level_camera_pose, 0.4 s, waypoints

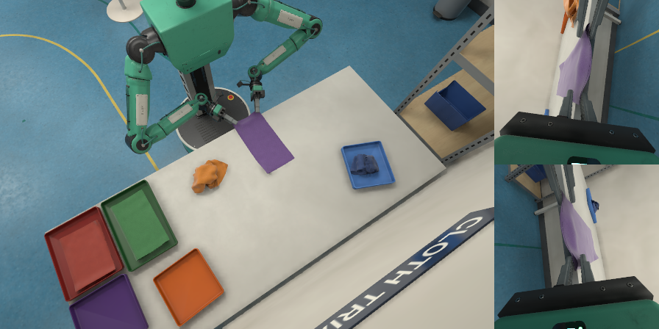R -82 1225 693, 85 24 -47, 15 -96 -23, 15. L 36 1227 765, 5 25 -97, -14 96 24, 15. Base. Camera 2015, -1 94 35, 100 1 0
R480806423585524453515404477015 L509807441505525403486596524015 B500500500

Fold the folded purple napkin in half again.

R480807422585524453515404477008 L509807441505525403485596524008
